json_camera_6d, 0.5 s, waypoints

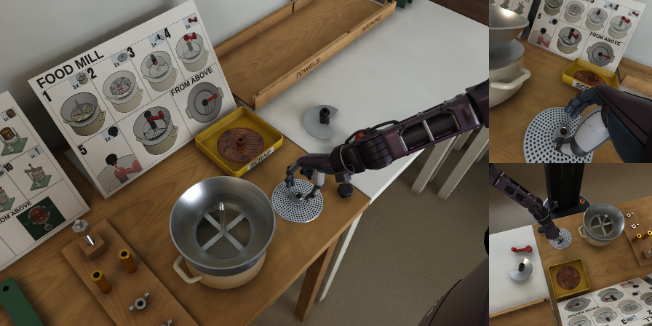R 123 59 913, -29 78 55, -69 -57 44, 38, tips 13 14 104, 20 65 105, 6 64 105, -8 34 55, -18 33 50. Base. Camera 804, 0 -61 -79
{"arm": {"position": [0.123, 0.059, 0.913], "rotation": [-0.657, 0.257, -0.709, -0.695, -0.572, 0.436], "gripper": 0.038, "thumb": [0.013, 0.014, 0.104], "index": [0.020, 0.065, 0.105], "middle": [0.006, 0.064, 0.105], "ring": [-0.008, 0.034, 0.055], "little": [-0.018, 0.033, 0.050]}, "base": [0.000, 0.000, 0.000]}

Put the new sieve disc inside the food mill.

{"arm": {"position": [0.123, 0.060, 0.914], "rotation": [-0.657, 0.257, -0.709, -0.695, -0.571, 0.437], "gripper": 0.038, "thumb": [0.013, 0.014, 0.104], "index": [0.020, 0.065, 0.105], "middle": [0.006, 0.064, 0.105], "ring": [-0.008, 0.034, 0.055], "little": [-0.018, 0.033, 0.050]}, "base": [0.000, 0.000, 0.000]}
